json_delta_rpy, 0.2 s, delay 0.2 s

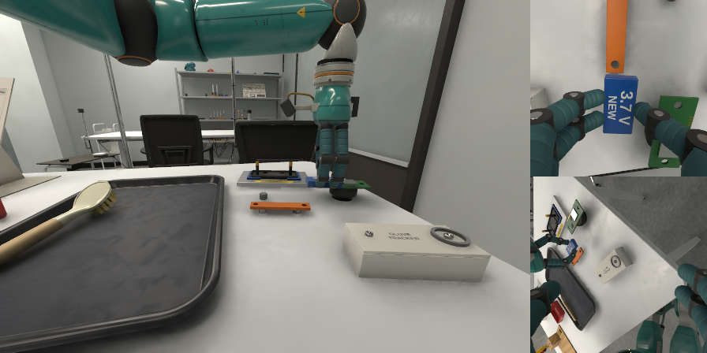R 436 -257 960, 23 60 -77, -27 -72 -64, 109, tips 0 -64 145, 12 63 146, -12 62 147. L 529 64 822, 0 0 -100, 95 32 0, 26, tips 0 22 145, 12 -20 147, -12 -21 146. Base. Head 22 17. Camera 178 36 923, 88 36 -29, 38 -92 0

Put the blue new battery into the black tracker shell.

{"left": {"position": {"x": 15.6, "y": 17.7, "z": 6.9}, "grip": 0.08}}
